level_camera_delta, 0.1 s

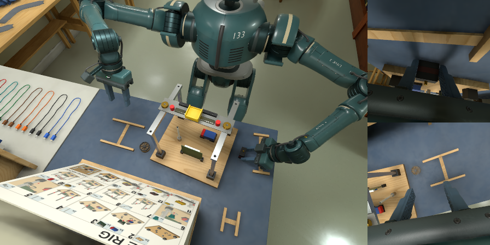R -261 543 428, -11 97 -24, -92 0 40, 56. L 212 785 307, -58 77 28, -43 0 -90, 39. Base. Camera 805, -5 86 51, 100 6 0

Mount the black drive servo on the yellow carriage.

R500500500 L500494500499500500490
